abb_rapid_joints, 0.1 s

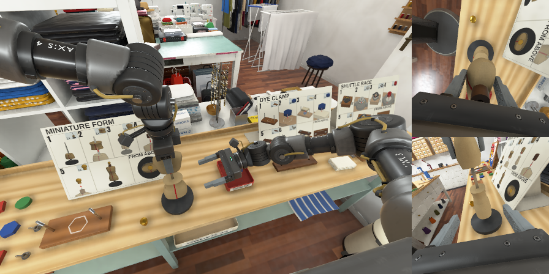R joints 75 48 -113 106 3 27 -121, 465 -90 146, -2 97 -26, 100 2 0, 91. L joints 118 3 -110 104 -66 23 104, 463 23 252, 0 0 -100, 100 5 0, 56. Torso joints 806. Base. Camera 130 -19 656, 70 -16 -69, -22 -97 0
T_ROB_R: MoveAbsJ [75.0,47.9,-113.3,105.9,2.6,27.2,-120.5], vmax, fine, tool0;
T_ROB_R: g_MoveTo 90.8;
T_ROB_L: MoveAbsJ [117.8,2.7,-109.7,104.0,-65.6,22.6,104.0], vmax, fine, tool0;
T_ROB_L: g_MoveTo 55.6;
Set_torso [805.8];
Set_base [0.0,0.0,0.0];

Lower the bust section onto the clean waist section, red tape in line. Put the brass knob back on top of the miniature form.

T_ROB_R: MoveAbsJ [75.0,47.8,-113.3,105.8,2.6,27.3,-120.5], vmax, fine, tool0;
T_ROB_L: MoveAbsJ [115.2,2.4,-110.9,103.8,-65.0,19.9,103.9], vmax, fine, tool0;
T_ROB_L: g_MoveTo 45.8;
Set_base [-0.1,0.0,0.0];
